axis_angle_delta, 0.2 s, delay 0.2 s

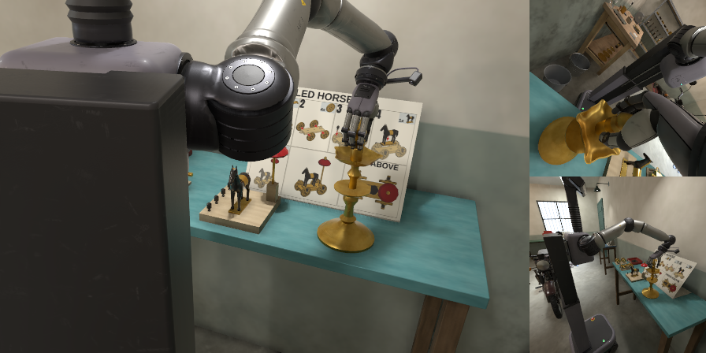R 435 -363 239, 0 0 -100, -91 41 0, 35, tips 13 15 105, 18 63 105, 3 63 106, -11 63 102. Base. Camera -428 -206 566, 90 4 -44, 7 -100 4

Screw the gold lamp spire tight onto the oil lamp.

position: 0.0 0.0 0.0; rotation: 0.01 -0.46 -0.89 0.2; gripper: 2.0; thumb: 0.0 0.9 0.0; index: 0.0 -0.7 0.0; middle: 0.0 -0.9 0.0; ring: 0.0 -0.9 0.0
base: 0.0 0.0 0.0
